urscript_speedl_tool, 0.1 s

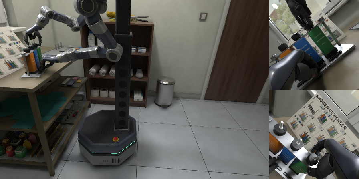R -692 267 1179, -1 100 0, -94 -1 -35, 46, tips 14 16 124, 24 77 125, 6 78 125, -10 41 60, -22 40 54. L -612 409 1108, -58 81 0, 81 58 0, 0, tips 14 -48 122, 21 -55 126, 3 -51 126, -13 -47 122, -28 -49 109. Base. Camera 1199, 2 45 89, 100 -5 0

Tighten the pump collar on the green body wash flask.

speedl(in_tool([0.005, 0.002, 0.000, 0.00, 0.00, 0.00]), a=5) # right
rq_move(130) # right
set_thumb([0.000, 0.000, 0.000]) # right
set_index([0.000, 0.000, 0.000]) # right
set_middle([0.000, 0.000, 0.000]) # right
set_ring([0.000, 0.000, 0.000]) # right
set_little([0.000, 0.000, 0.000]) # right
speedl(in_tool([0.000, 0.000, 0.000, 0.00, 0.00, 0.00]), a=5) # left
rq_move(255) # left
set_thumb([0.000, 0.000, 0.000]) # left
set_index([0.000, 0.000, 0.000]) # left
set_middle([0.000, 0.000, 0.000]) # left
set_ring([0.000, 0.000, 0.000]) # left
set_little([0.000, 0.000, 0.000]) # left
set_base([0.000, 0.000, 0.00])
